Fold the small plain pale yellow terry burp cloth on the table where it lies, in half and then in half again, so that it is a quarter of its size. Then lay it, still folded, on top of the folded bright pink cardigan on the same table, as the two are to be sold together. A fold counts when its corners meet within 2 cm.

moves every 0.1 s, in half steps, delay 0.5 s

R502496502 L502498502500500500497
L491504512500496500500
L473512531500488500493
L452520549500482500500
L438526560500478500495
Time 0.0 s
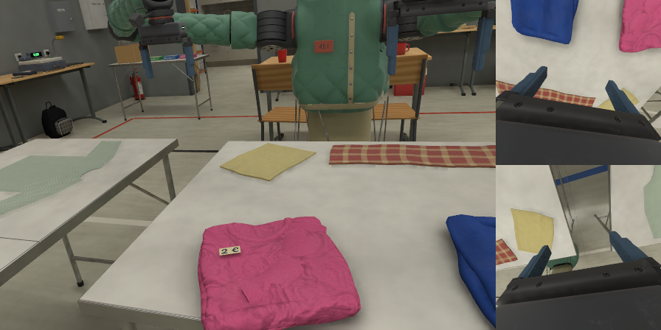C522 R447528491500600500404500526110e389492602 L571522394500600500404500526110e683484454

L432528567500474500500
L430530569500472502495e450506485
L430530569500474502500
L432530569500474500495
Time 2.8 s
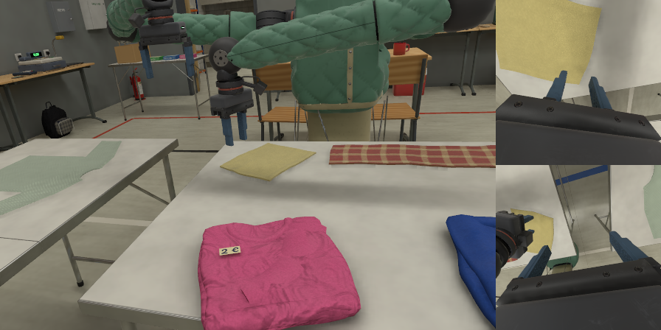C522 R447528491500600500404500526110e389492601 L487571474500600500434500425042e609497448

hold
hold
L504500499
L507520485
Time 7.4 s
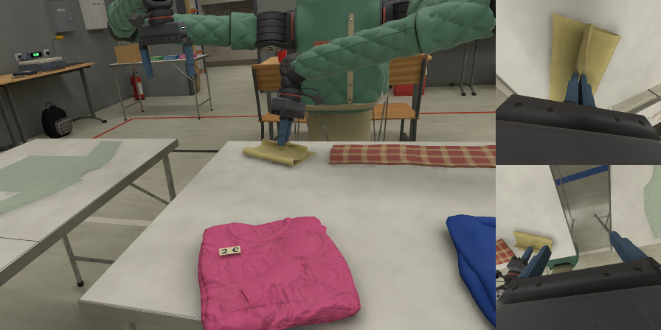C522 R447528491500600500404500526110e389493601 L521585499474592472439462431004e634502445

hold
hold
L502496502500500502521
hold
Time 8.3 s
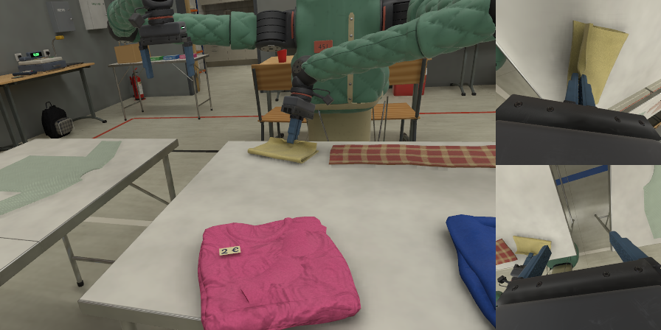C522 R447528491500600500404500526110e389492601 L525586504472591469440458432003e634503445

L515490516
L522484523500504500500
L516482520500514498500
L511480517503526495500
L504474517506538491500
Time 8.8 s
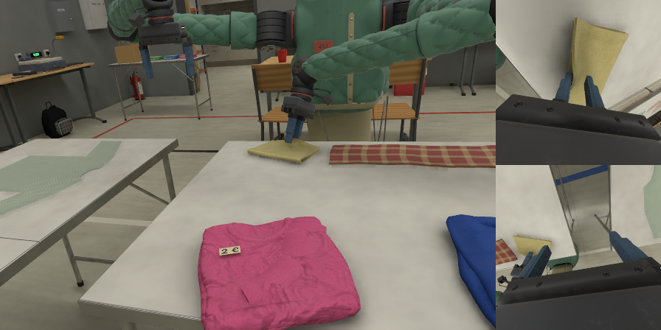C522 R447528491500600500404500526110e389492601 L525586504472591469440458432028e634503444

L500470518508548490505e524456503
L492472519509550488500e509454504
L484474517509550486508e490460506
L477478513508548483500
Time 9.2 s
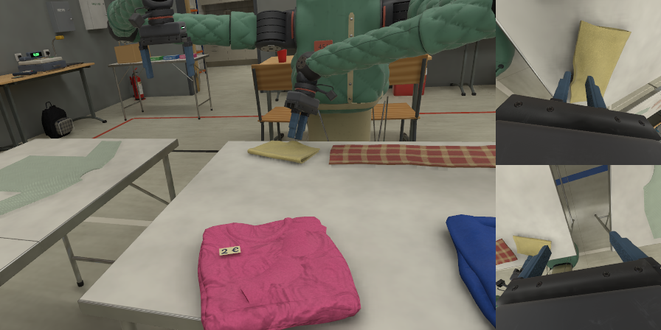C522 R447528491500600500404500526110e389492601 L529583508470592473432460438028e637499445

L472482508506550483503
L468486505503550484500
L469490503501550486500
L467492501501550486500
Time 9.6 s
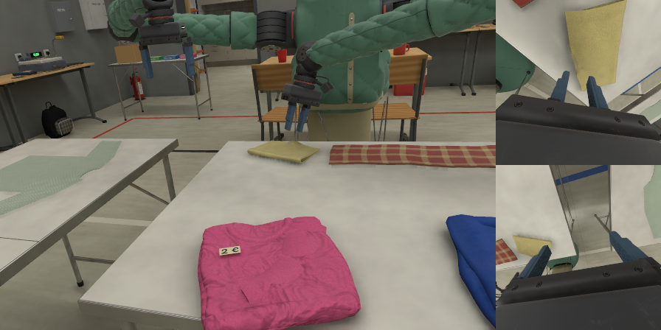C522 R447528491500600500404500526110e389492601 L527577512472595489411470465036e638489446

L467492501499550487505
L466494499497550487500
L466496499496552489500e441500509
L466496499496550489500e443500510
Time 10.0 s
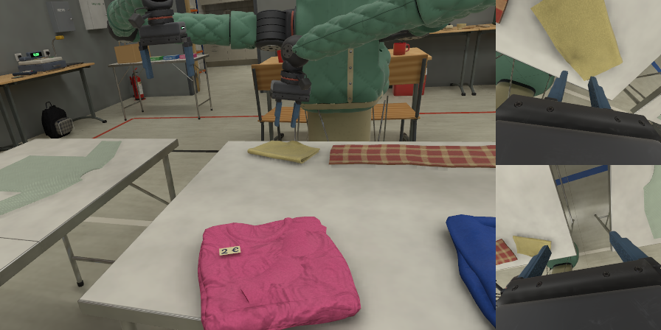C522 R447528491500600500404500526110e389492601 L520575513482598500402482500039e630484447

L468496497494548490503e444502510
L472498498493544492500e451504510
L478498497495534495500e461504508
L490498500497518497500
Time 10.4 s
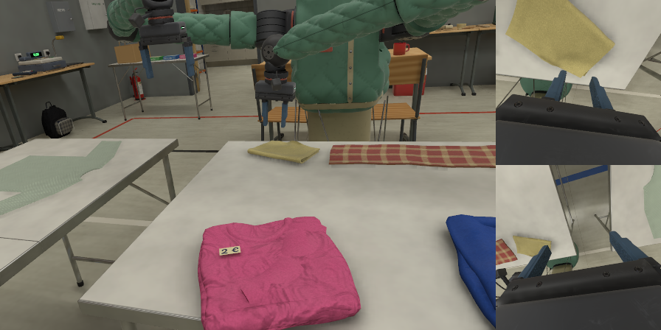C522 R447528491500600500404500526110e389492601 L512574513493600503408492538044e619483449

hold
hold
hold
L498518498498498498500
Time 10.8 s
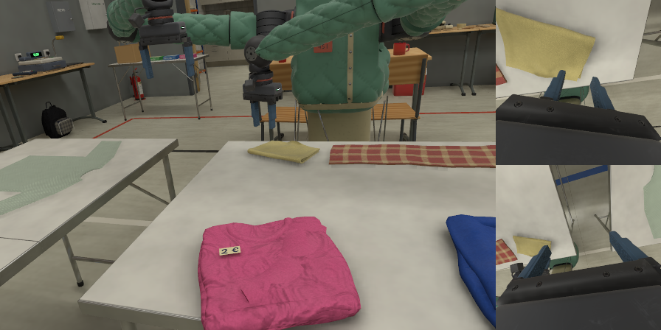C522 R447528491500600500404500526110e389492601 L505574512500600501424500565047e609482451

L495540493497498497500
L493554492495500497500
L495556495497500497500
L498546498
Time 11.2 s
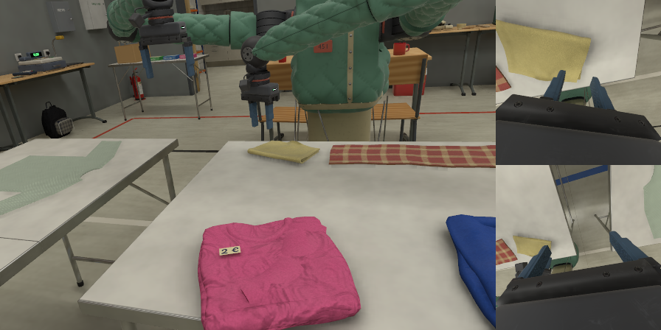C522 R447528491500600500404500526110e389492601 L505574512500600500425500567047e608481451

L502534500498500500500
L504522501
L504510501500500500493
L509506496
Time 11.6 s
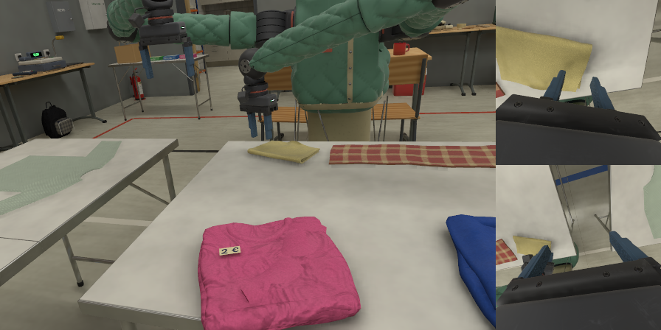C522 R447528491500600500404500526110e389492601 L503585510503600498425504566047e603487451

L515504489500498500485
L517504487e511506496
L514506491502500500490e511506496
L514504493502500500490
